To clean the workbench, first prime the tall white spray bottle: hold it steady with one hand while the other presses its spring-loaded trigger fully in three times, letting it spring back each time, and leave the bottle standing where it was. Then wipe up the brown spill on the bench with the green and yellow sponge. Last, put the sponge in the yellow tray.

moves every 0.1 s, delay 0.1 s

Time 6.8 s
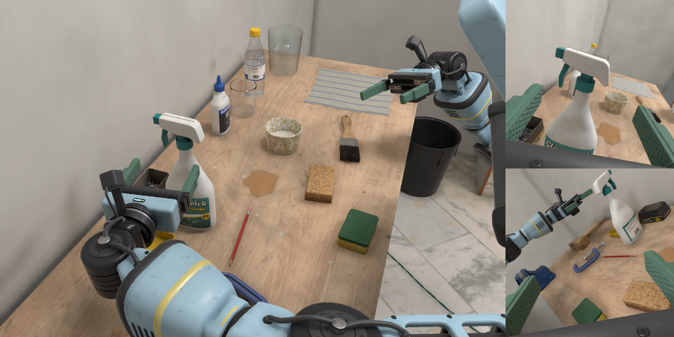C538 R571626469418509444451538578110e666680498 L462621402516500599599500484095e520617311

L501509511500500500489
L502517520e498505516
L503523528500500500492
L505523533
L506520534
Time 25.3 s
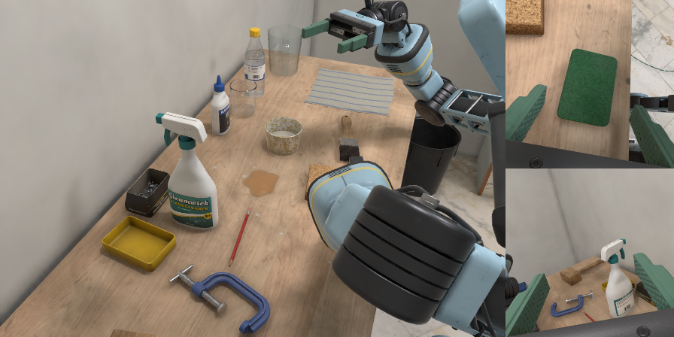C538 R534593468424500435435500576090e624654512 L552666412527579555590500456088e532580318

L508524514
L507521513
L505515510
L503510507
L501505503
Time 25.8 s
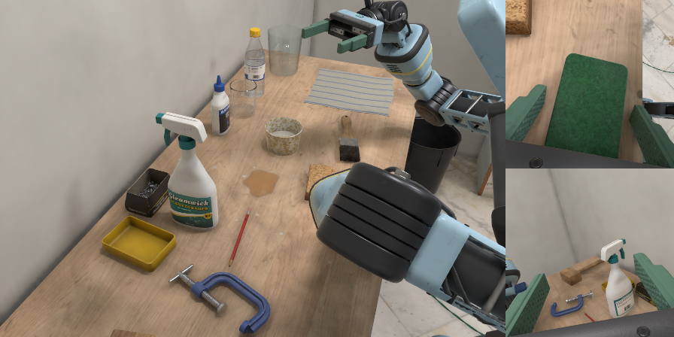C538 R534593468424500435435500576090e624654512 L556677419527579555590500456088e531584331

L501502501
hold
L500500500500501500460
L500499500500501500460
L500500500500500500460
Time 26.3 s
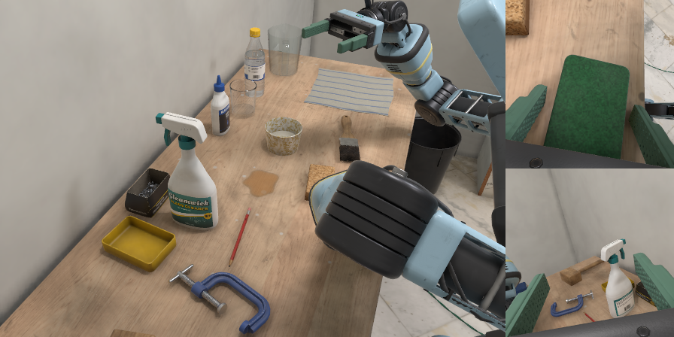C538 R534593468424500435435500576090e624654512 L556678420527579555590500456080e531584333

L500500500500500500467
hold
hold
hold
hold
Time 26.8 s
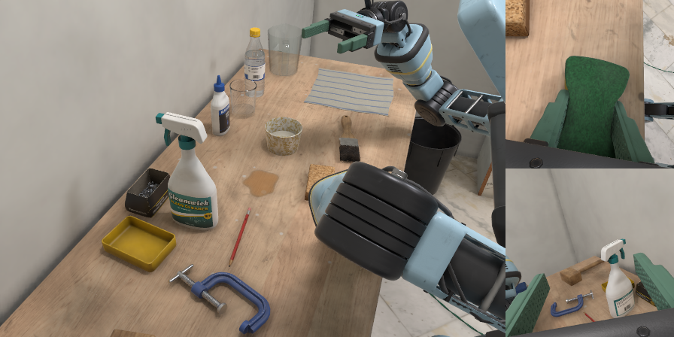C538 R534593468424500435435500576090e624654512 L556678420527579555590500456042e530584333

L497494502500498500500
L493486504500496500500
L486478509500494501500
L479475515500491501500
L470481521500488500500
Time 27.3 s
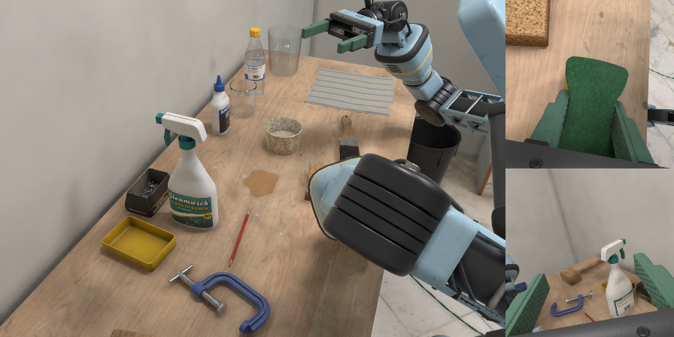C538 R534593468424500435435500576090e624654512 L552671422523579557593500462041e532581331

L463490525500485500500
L458496528500484500500
L457499529500484500500
L456501529500483500500
L455501529500483501500
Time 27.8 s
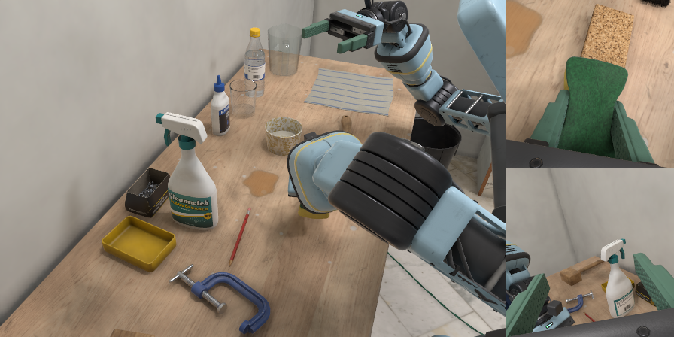C538 R534593468424500435435500576090e624654512 L530667436507579561599499489041e534580339

L455500529500483501500
L456501528500483501500
L458503527501484501500
L460506525501485501500
L467514521500487501500
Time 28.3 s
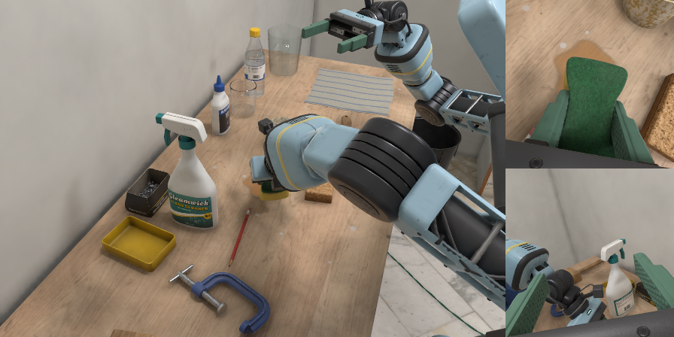C538 R534593468424500435435500576090e624654512 L507668451488579560598500520041e537585354

L475520517500489501500e499526520
L484523510500493501500e495526512
L490522505500496500500e496521507
L496516502e497514504
L499509501e498507500
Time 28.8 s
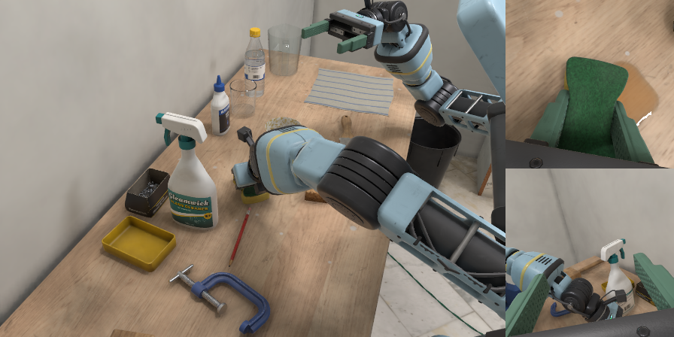C538 R534593468424500435435500576090e624654512 L497677457480579558594500533041e536598363

hold
L500506500
hold
hold
L501504500
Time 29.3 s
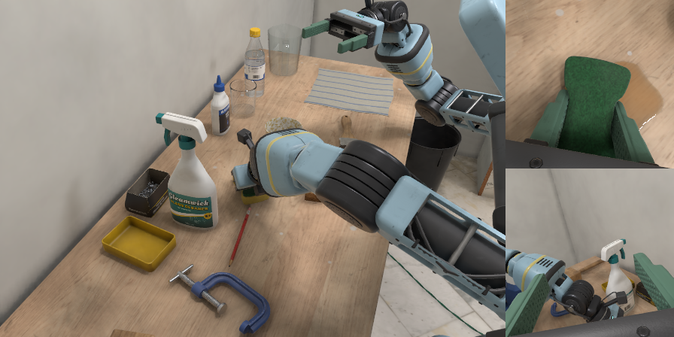C538 R534593468424500435435500576090e624654512 L496678457479579558594500534042e535600363

L507504502
L514504504
L523504507
L521504506
L514504504e504498503
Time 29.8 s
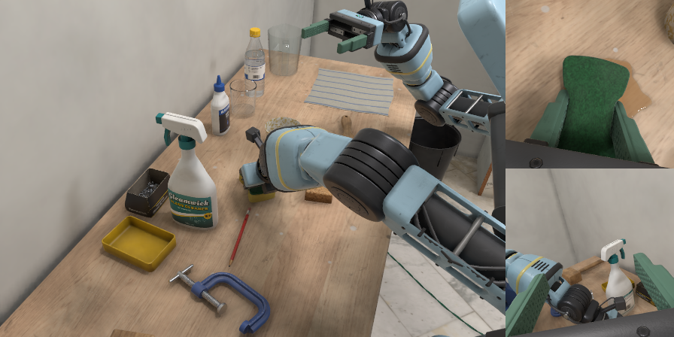C538 R534593468424500435435500576090e624654512 L501678459479578558594501534042e538597366

L509504502
L508504502e499502499
L513504504
L512504504e501501501
L500500500500500500500e500500500
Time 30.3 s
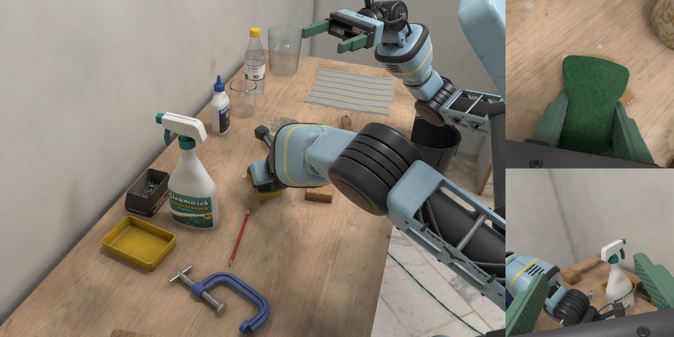C538 R534593468424500435435500576090e624654512 L505678461478578558594501534042e540595367

hold
hold
hold
hold
L501502500
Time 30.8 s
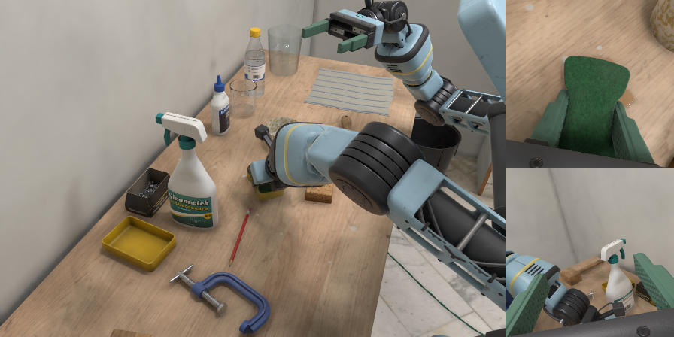C538 R534593468424500435435500576090e624654512 L505678461478578558594501534041e540595367

L507503502499503500500
L514503504499506499500e492508494
L521504508499510499500e488515493
L523504511500512499500e489518495
L516504514500510499500e492521499
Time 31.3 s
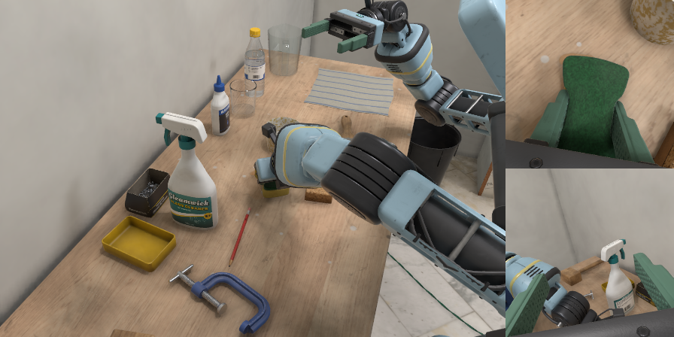C538 R534593468424500435435500576090e624654512 L511678463484579560597501524042e538598366

L505503516500508499500
L491503515
L479503512
L472503506500499500500
L469503500500498500500
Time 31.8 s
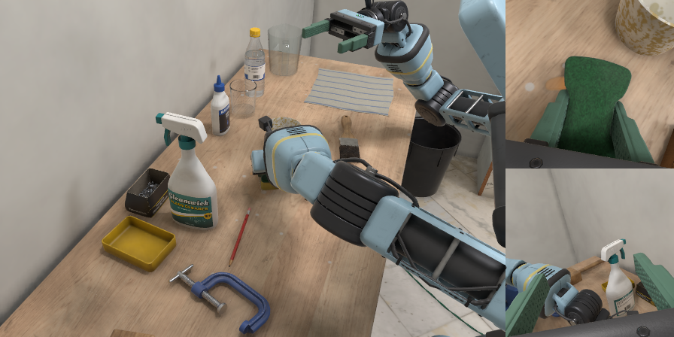C538 R534593468424500435435500576090e624654512 L508678470491579561599500516042e535610367

L473503497500498500500
L480503497
L488503498499499501500
hold
hold
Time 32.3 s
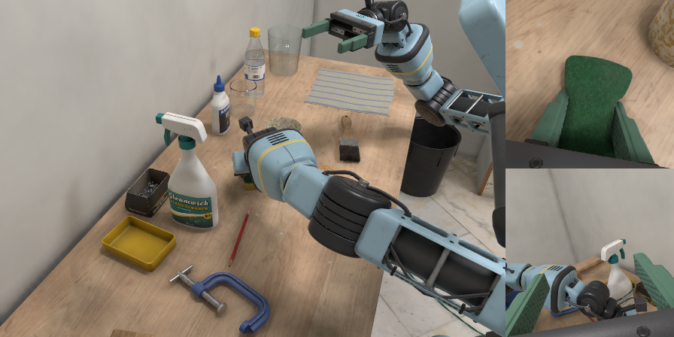C538 R534593468424500435435500576090e624654512 L498678469489579560598499518042e534617368

L499498494500498500500
L499494489501496499500
L500488480501493499500
L503483471501491498500
L505480460502490497500
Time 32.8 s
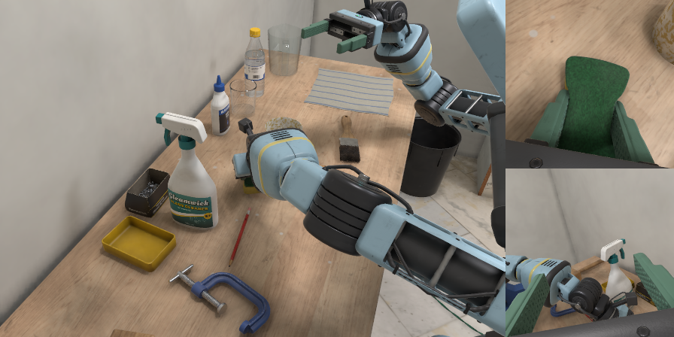C538 R534593468424500435435500576090e624654512 L498675463485578561597498526041e532611363

L505483453502488497500
L505486448502487496500e508448467
L505488448502488496500e509457467
R500500500 L501490449502488496500e509465468
L496492450502486496500e511469472
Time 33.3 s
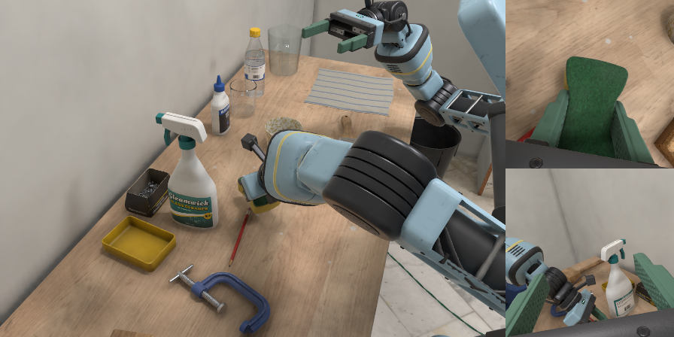C538 R534593468424500435435500576090e624654512 L501667437477576560588490546041e534584345

L490493452502485496500e509476472
L486494454503484495500e498491463
L481495455503483495500e487507449
L477496457503482495500e483518444
L473497461503483495500e485523450
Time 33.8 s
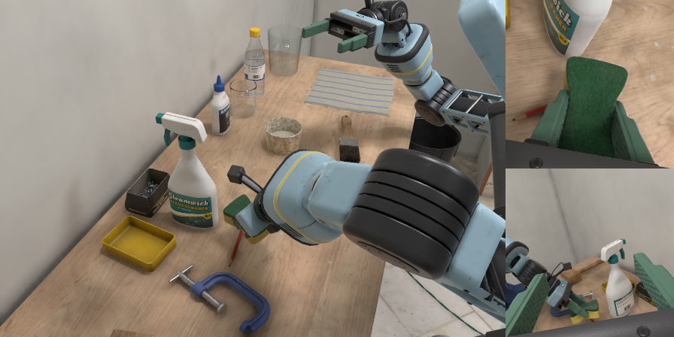C538 R534593468424500435435500576090e624654512 L494663412466575556570480569041e535575326

L470496469503485496500e489522460
L465498480502488497500e488526474
L459500491501491498500e487529487
L453501502501494499500e484536499
L449501509501496499500e483540509
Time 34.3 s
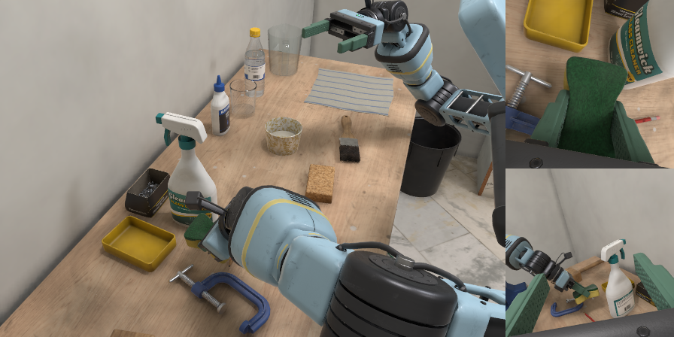C538 R534593468424500435435500576090e624654512 L476662399458576550551473582041e528589307

L447502512501497499500e486535519
L449502513501497500500
L454501513501497500500
L461500511
L471500508500499500500
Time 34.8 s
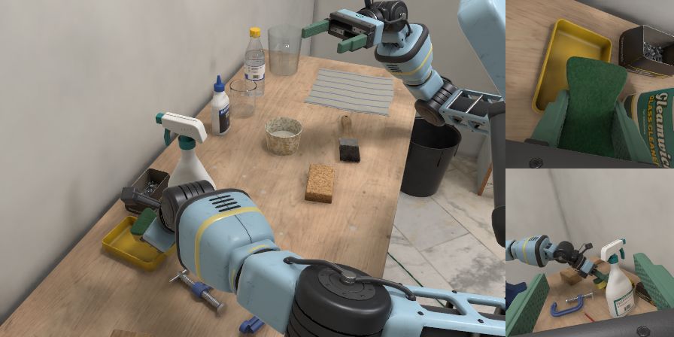C538 R534593468424500435435500576090e624654512 L449663405457576549545471584041e521607318

L481500505500499501500
L491499503501499501500
L498499502
hold
hold
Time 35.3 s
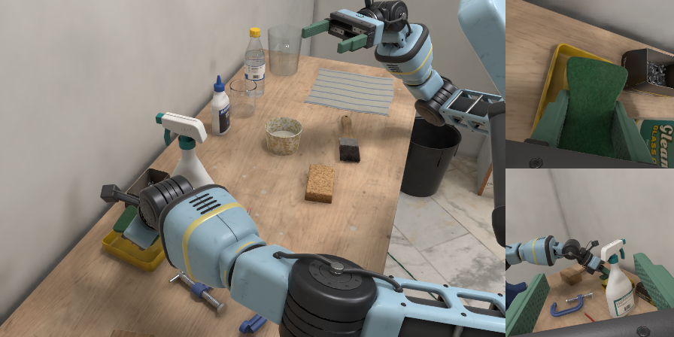C538 R534593468424500435435500576090e624654512 L442663406457576549544471585041e520613326

L496503503
L493507505
L492513506
L491516506
L494517504
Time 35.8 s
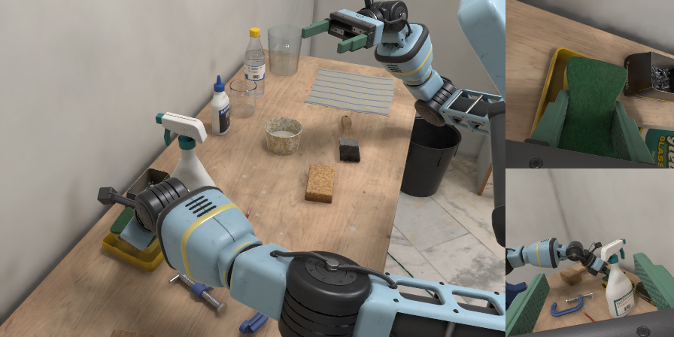C538 R534593468424500435435500576090e624654512 L439667408457576549544471585041e520616329

L498516501
L500513500
L500509500500500500514
L501504501
L501501502500500500528
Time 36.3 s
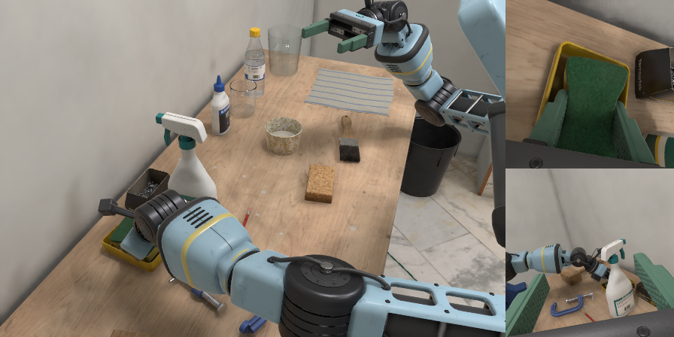C538 R534593468424500435435500576090e624654512 L438674409457576549544471585052e520621333

L501500502
L502500502
hold
hold
hold
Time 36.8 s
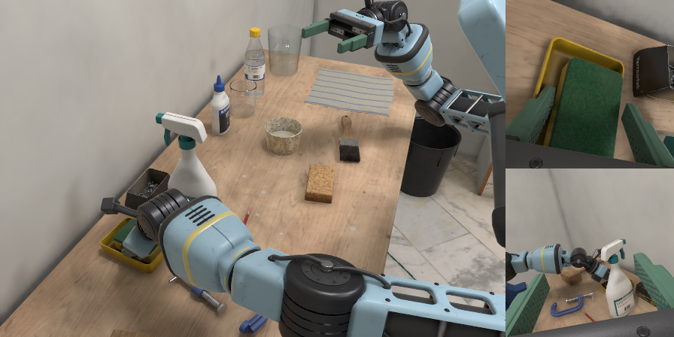C538 R534593468424500435435500576090e624654512 L439674410456576549544471585071e520621333

L500496500
L501490499
L502481497
L504474495500500500505
L509469492
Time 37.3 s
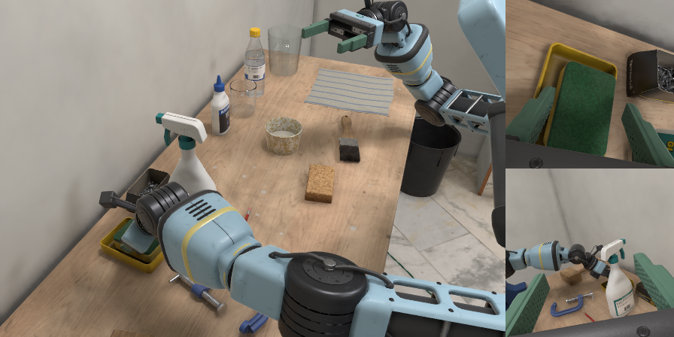C538 R534593468424500435435500576090e624654512 L440668409456575549544471585071e520618331

L514467488500500500504
L521470484
L528475481499500500508e506470465
L531478480e509471464
L530480480e510475467
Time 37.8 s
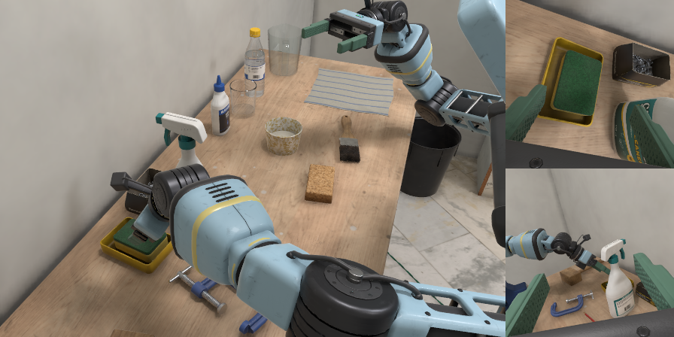C538 R534593468424500435435500576090e624654512 L451652401456575549545471585088e522604317

L523486485
L515492490
L507497496
L502499499500500499505
hold
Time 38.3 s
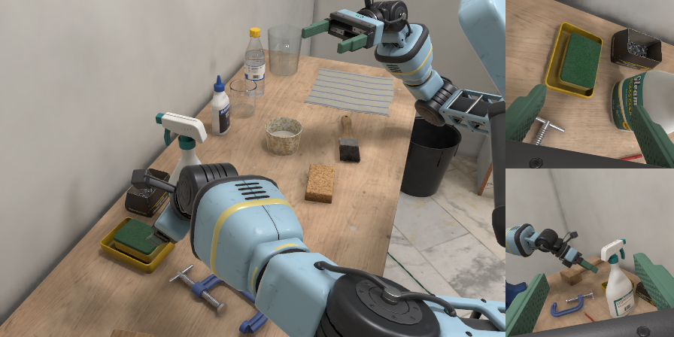C538 R534593468424500435435500576090e624654512 L460647396456576549544471585088e526596305

L500500500
hold
hold
hold
hold
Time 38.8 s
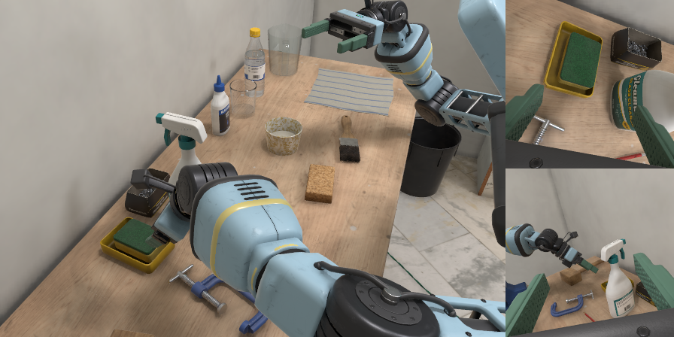C538 R534593468424500435435500576090e624654512 L460647396457576549544471585093e526596305

L500500500500500500503
hold
L500500500500500500494
hold
hold
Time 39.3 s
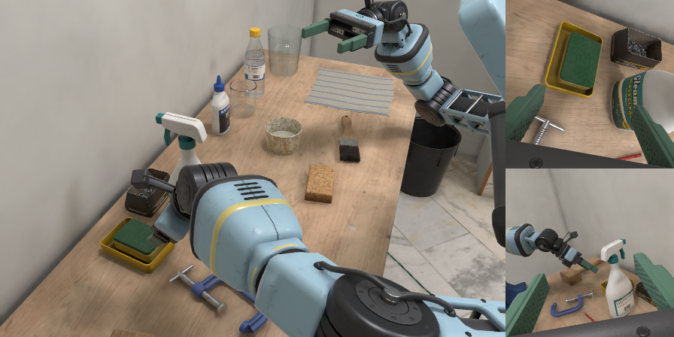C538 R534593468424500435435500576090e624654512 L460647396457576549544471585090e526596305

hold
hold
hold
hold
hold
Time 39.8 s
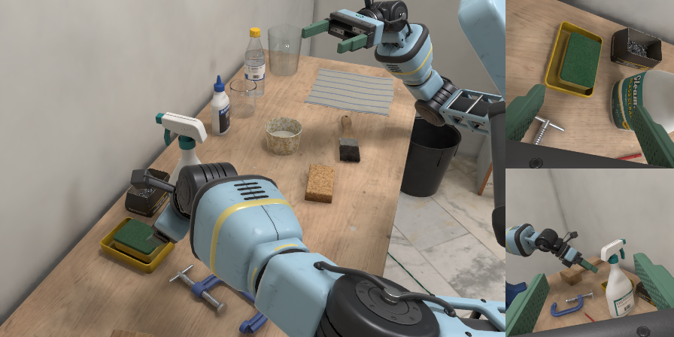C538 R534593468424500435435500576090e624654512 L460647396457576549544471585090e526596305

done
